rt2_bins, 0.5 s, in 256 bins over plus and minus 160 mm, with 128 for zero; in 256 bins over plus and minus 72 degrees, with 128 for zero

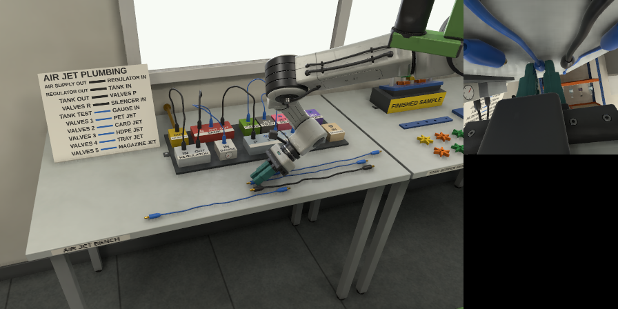R 764 -28 21, 55 56 -62, -72 70 0, 13. Base. Camera 419 825 755, 37 -73 -57, -88 -47 2

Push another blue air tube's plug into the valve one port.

0 138 126 171 98 156 151 254 128 128 128
